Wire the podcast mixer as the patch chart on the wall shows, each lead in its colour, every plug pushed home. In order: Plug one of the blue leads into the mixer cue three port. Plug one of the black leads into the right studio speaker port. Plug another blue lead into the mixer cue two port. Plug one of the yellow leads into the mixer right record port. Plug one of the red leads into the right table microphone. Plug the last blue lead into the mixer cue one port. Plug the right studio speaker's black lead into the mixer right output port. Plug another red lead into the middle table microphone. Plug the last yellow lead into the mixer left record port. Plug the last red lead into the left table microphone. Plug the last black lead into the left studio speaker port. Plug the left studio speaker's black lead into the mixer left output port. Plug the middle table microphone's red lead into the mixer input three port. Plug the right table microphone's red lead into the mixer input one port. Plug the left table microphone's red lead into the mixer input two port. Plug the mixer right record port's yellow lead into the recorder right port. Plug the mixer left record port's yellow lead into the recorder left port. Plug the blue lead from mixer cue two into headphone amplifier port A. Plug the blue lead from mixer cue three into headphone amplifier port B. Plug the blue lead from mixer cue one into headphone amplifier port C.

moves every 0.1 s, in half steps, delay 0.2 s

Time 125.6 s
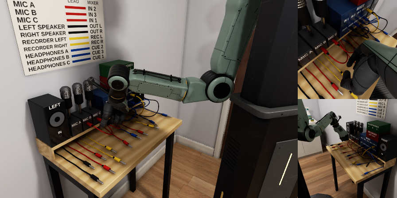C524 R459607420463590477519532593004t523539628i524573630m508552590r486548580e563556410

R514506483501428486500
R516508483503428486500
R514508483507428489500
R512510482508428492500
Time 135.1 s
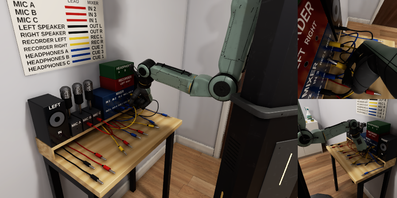C524 R481612481439579495559550564000t522546628i525566630m508554575r486552567e572557415

R490498506
R492494506501500496500
R497492505502498492500
R499486506504494491500
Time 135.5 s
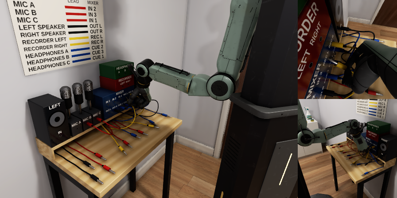C524 R479612483439579495559550563000t522546628i525566630m508554575r486552567e570557416

R502480509507494489500
R506474512507494487500
R506472512507494485500
R502474509507494485500
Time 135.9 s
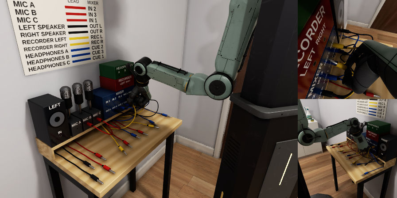C524 R480611483445583496561544566000t521546628i525566630m508554575r486552567e568556417

R500478508505494487500
R503484507505496489500
R503488505504496491500
hold
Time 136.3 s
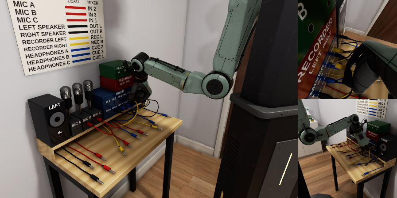C524 R482606485454589498562535570000t521546628i525566630m508554575r486552567e566556418

R502494502
hold
hold
R500498500
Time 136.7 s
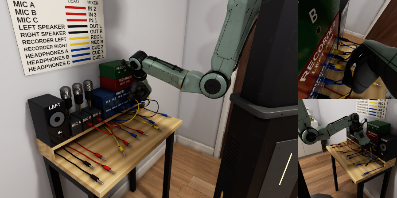C524 R483605485457590498563531572000t521546628i525566630m508554575r486552567e564556418

hold
R498498502504500499500
R495498503511502496500
R489498504518502492500
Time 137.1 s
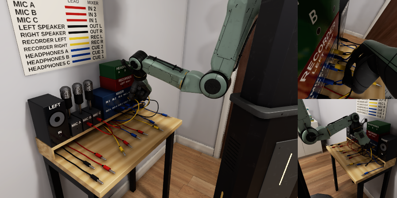C524 R483605485458591499563531572000t521546628i525566630m508554575r486552567e564556418

R484500507525502489500
R479500510525500491500
R477500511519500496500
R476498513512500501500
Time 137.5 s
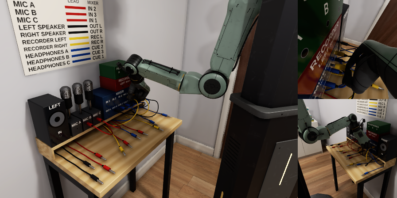C524 R481605486464592512565516574000t521546628i525566631m508554575r486552567e563556418

R476498515507500504500
R476498515505500505500
R478496514503500505500
R480496514503500505500
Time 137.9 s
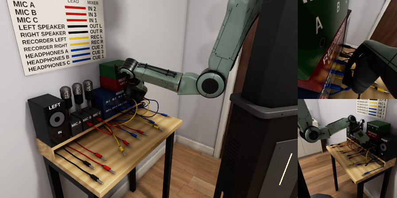C524 R478605489464591520566510575000t521546628i525567631m508554575r486552567e560555418

R483498512
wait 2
R486498509t505507498i502491495m500499501r500499501
R490498508t505501499i501497497m500499506r500498505
R495496505t504495501i500504499m500499510r500496509
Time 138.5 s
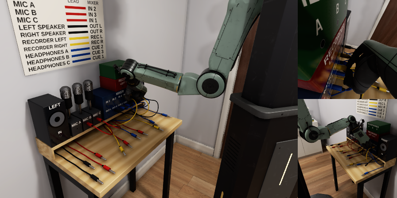C524 R478605489463590522566510574000t518547627i524567631m508554575r486552567e560555418

R500496502t504493502i499506500m499501509r500498508
R503496497t504493502i499507500r500499507
R508498494t505493502i499506501m500500503r500500504
R512496491t503496501m500500502
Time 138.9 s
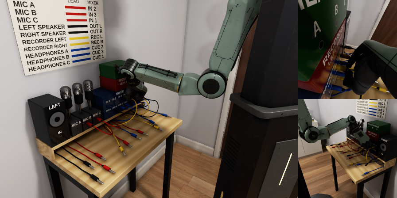C524 R478604489462590522566510575000t519544627i525569630m508553584r487549575e561555418

R517488488t500499500i500501500
R522480485498498500500t499501500m500500502r500500501
R525472479496494501500i500499500
R528470467491486504500i500499500m500499501
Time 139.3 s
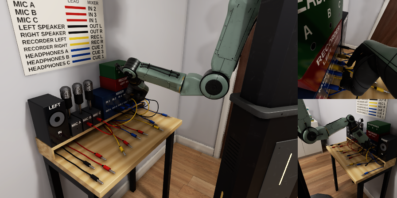C524 R480603487462590522566510575007t523538629i524575631m508554587r486549579e564556416

R533474456485474505500t500501500m500499501
R531480444477460503500
R527488434473448502500
R516496430476440499500
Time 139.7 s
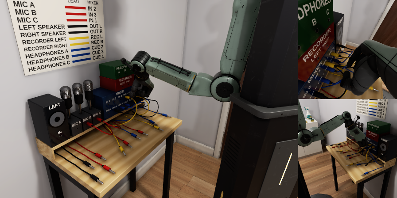C524 R486597479458590511556517581005t522539629i524574631m508553589r486549580e574557412

R504504429479434493500
R491512432488430489500
R485516433495430487500
R480518434499430485500
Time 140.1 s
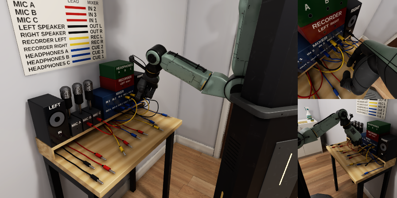C524 R490595463463590476518532593005t523539629i524574631m508553589r486549580e583557408

R478520433501428486500
R479520432503428488500
R479520432505428489500
R477520431507428489500
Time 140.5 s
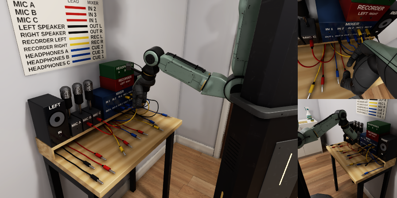C524 R488599447491592463470533589005t523539629i524574631m508553589r486549580e582557409

R475522431508430492500
R472524434509430498500
R467526437510428502500
R460528440508428508500
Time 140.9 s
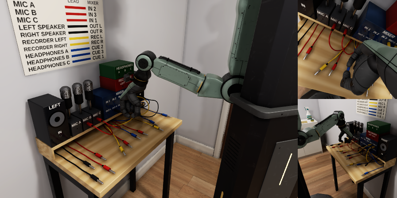C524 R484604432518594471430533563005t523539629i524574631m508553589r486549580e579557410

R456532441507430514500
R457534439505430515500
R457534439502430517500
R458534441500432518500
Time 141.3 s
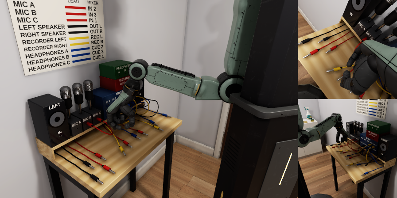C524 R476610419525596490405526519005t523539629i524574631m508553589r486549580e576557411

R460534442498432518500
R461536448496432518500
R463538457494436517500
R465538465493442515500
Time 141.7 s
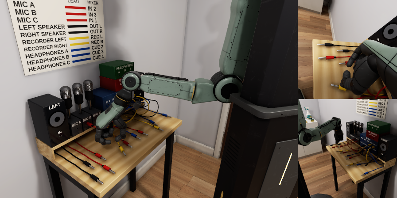C524 R467618406515599503407515467005t523539629i524574631m508553589r486549580e570557412

R467538472491448512500
R476530480492460508500
R484520488493474505500
R493510494496486501500
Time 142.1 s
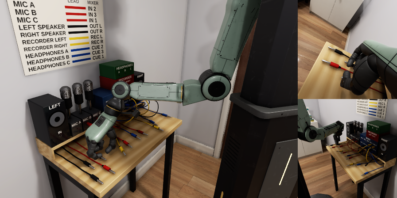C524 R459626398503600503430504428005t523539629i524574631m508553589r486549580e559555413

hold
hold
R505508497
R508518492500502500500
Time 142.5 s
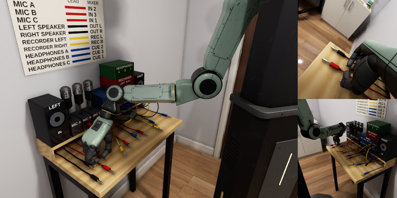C524 R456629396501600500440500420005t523539629i524574631m508553589r486549580e554554414

R509526490500504500500
R508530492
R508526494
R503516497
